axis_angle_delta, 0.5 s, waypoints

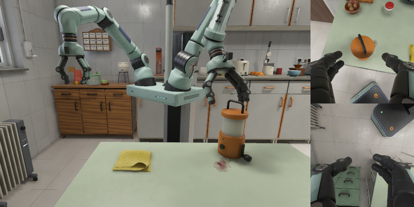R 642 -13 255, -1 1 -100, -71 70 1, 58, tips 0 -41 176, 15 39 178, -15 40 178. L 293 594 205, 28 44 -85, 84 -54 0, 112, tips 0 68 176, 15 -66 178, -15 -66 178. Camera 928 851 345, -67 -70 -25, -72 69 0

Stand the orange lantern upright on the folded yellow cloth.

right position: 0.0 0.0 0.0; gripper: 5.8; thumb: 0.0 0.0 0.0; index: 0.0 0.0 0.0; middle: 0.0 -0.1 0.0
left position: 2.6 4.1 -8.0; rotation: 0.06 0.21 0.97 0.1; gripper: 11.2; thumb: 0.0 0.0 0.0; index: 0.0 0.0 0.0; middle: 0.0 0.1 0.0
